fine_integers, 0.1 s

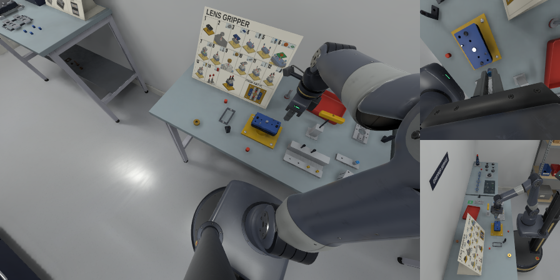R 423 101 139, 0 0 -100, 99 -13 0, 11. Base. Head 30 64. Camera -6 185 611, 38 22 -90, 50 -87 0
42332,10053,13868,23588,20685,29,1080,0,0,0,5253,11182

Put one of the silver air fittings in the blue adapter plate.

42238,11556,12628,24096,20217,41,24,9,-3,4,5230,11170
